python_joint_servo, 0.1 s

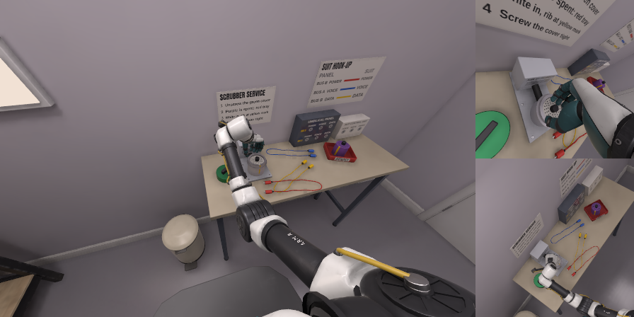R joints 43 -9 70 -37 -90 47, 615 -235 149, -1 -1 -100, 64 -77 0, 33, tips 15 23 125, 21 71 126, 4 70 126, -12 71 122, -27 73 109. Torso joints 402. Base. Camera 78 -25 658, 69 -19 -69, -27 -96 0
arm.servo_j([0.756, -0.163, 1.230, -0.647, -1.565, 0.819])
arm.gripper.move(0.033)
arm.move_thumb(0.015, 0.023, 0.125)
arm.move_index(0.021, 0.071, 0.126)
arm.move_middle(0.004, 0.070, 0.126)
arm.move_ring(-0.012, 0.071, 0.122)
arm.move_little(-0.027, 0.073, 0.109)
torso.move(0.402)
base.move(0.000, 0.000, 0.000)

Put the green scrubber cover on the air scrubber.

arm.servo_j([0.693, -0.183, 1.384, -0.441, -1.484, 0.404])
arm.move_index(0.021, 0.071, 0.125)
